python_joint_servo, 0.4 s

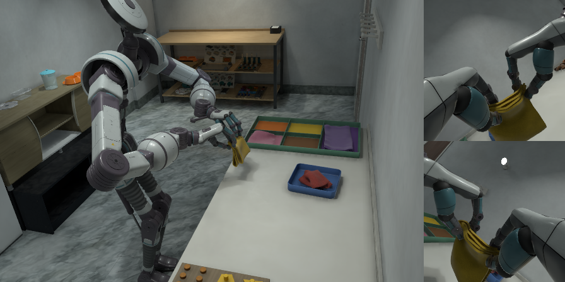R joints 55 64 -82 139 -38 -54 94, 533 -100 202, 66 27 -71, 65 27 71, 5, tips 23 36 153, 30 62 155, 5 61 155. L joints 51 52 -75 135 -30 -47 80, 539 -7 201, 60 -37 -71, -60 38 -71, 6, tips 22 -42 154, 30 -69 155, 6 -68 156. Torso joints 531. Base. Camera 817 -1660 1024, -21 87 -45, 98 20 -7
right.servo_j([0.961, 1.117, -1.432, 2.428, -0.669, -0.938, 1.639])
right.gripper.move(0.005)
right.move_thumb(0.023, 0.036, 0.153)
right.move_index(0.030, 0.062, 0.155)
right.move_middle(0.005, 0.061, 0.155)
left.servo_j([0.893, 0.899, -1.305, 2.360, -0.519, -0.824, 1.388])
left.gripper.move(0.006)
left.move_thumb(0.022, -0.042, 0.154)
left.move_index(0.030, -0.069, 0.155)
left.move_middle(0.006, -0.068, 0.156)
torso.move(0.531)
base.move(0.000, 0.000, 0.000)

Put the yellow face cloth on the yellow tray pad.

right.servo_j([0.961, 1.120, -1.432, 2.428, -0.671, -0.936, 1.639])
right.gripper.move(0.000)
right.move_thumb(0.025, 0.068, 0.142)
right.move_index(0.028, 0.040, 0.144)
right.move_middle(0.007, 0.051, 0.149)
left.servo_j([0.894, 0.899, -1.305, 2.361, -0.519, -0.825, 1.386])
left.gripper.move(0.000)
left.move_thumb(0.025, -0.076, 0.140)
left.move_index(0.029, -0.047, 0.146)
left.move_middle(0.007, -0.054, 0.149)
base.move(0.003, 0.064, 0.001)
